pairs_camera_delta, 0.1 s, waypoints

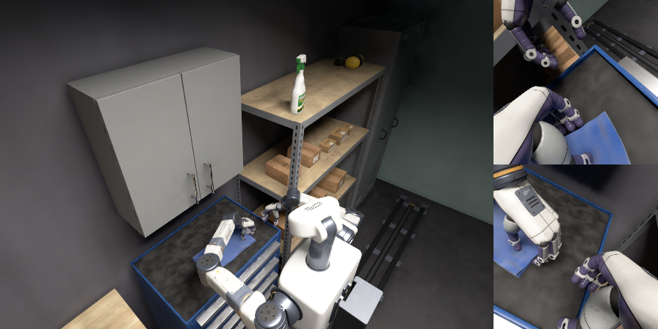R 128 319 1561, -10 93 37, -76 -31 57, 51, tips 15 14 125, 21 80 126, 4 80 126, -12 80 122, -27 82 109. L 8 392 1563, 2 81 58, -70 43 -57, 36, tips 14 -14 124, 21 -65 126, 4 -66 126, -12 -67 122, -27 -69 109. Base. Camera 1252, -2 -81 -59

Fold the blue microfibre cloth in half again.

R: position x=-1 y=+0 z=+1 rotation rx=+0.6 ry=+0.4 rz=-0.5 grip=+1 thumb thumb_x=+0 thumb_y=+0 thumb_z=+0 index index_x=+0 index_y=+1 index_z=-1 middle middle_x=+0 middle_y=+1 middle_z=+0 ring ring_x=+0 ring_y=+0 ring_z=+0 little little_x=+0 little_y=+0 little_z=+0 | L: position x=+0 y=+2 z=+2 rotation rx=+0.0 ry=+0.0 rz=-0.5 grip=-4 thumb thumb_x=+1 thumb_y=-1 thumb_z=+0 index index_x=+0 index_y=+4 index_z=+0 middle middle_x=+0 middle_y=+3 middle_z=+0 ring ring_x=+0 ring_y=+4 ring_z=+0 little little_x=+0 little_y=+3 little_z=+0 | base forward=+0 left=-1 turn_left=+0.0
